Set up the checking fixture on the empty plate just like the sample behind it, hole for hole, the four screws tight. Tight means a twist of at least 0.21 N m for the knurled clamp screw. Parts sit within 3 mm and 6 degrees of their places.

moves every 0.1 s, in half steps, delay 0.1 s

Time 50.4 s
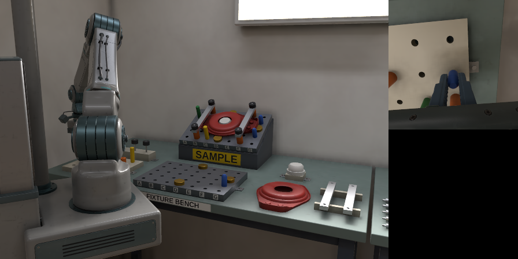C512 R395600605500600501410500543016e433489545

R523452491
R549454482
R576462472
R597472463498500501500
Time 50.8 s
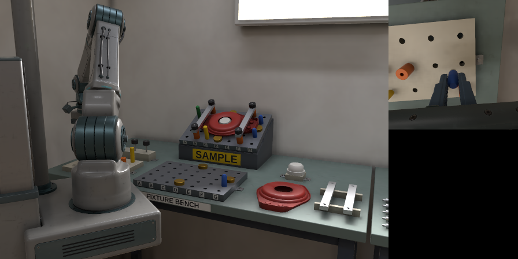C512 R404591602500600501410500543016e439482538

R605482460
R608488461
R608492461
R608496461
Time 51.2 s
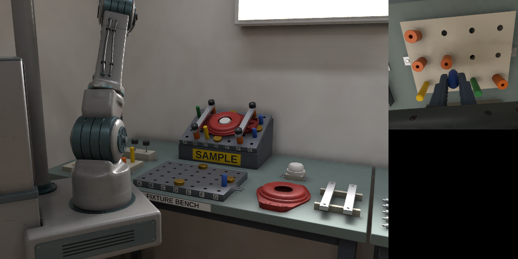C512 R426588594500600501410499543016e449475528

R608498461
R606500459
R608498461
R608500461
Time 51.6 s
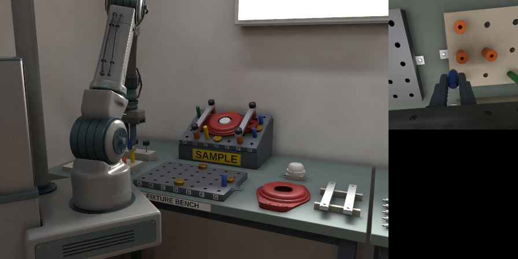C512 R448588586500600501410499543016e456471519

R608500461
R608500461
R606500459
R608500461e539498472
